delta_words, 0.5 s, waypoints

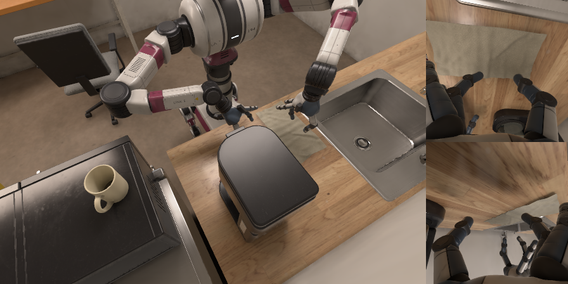R 110 747 503, 63 76 -17, 25 0 97, 89, tips 0 -54 145, 23 102 129, 0 53 146, -23 100 131. L 304 710 503, 1 100 -2, 52 -2 -85, 55, tips 0 40 145, 23 -103 129, 0 -33 147, -23 -100 132. Camera 1723, -4 86 51, 100 5 0

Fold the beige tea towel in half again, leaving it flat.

R down 1 tipaway 0 open 1t500500500i500499501m500500500r500504496 L right 3 up 4 away 9 tipaway 0 close 19t500488499i500504504m500513498r500499499
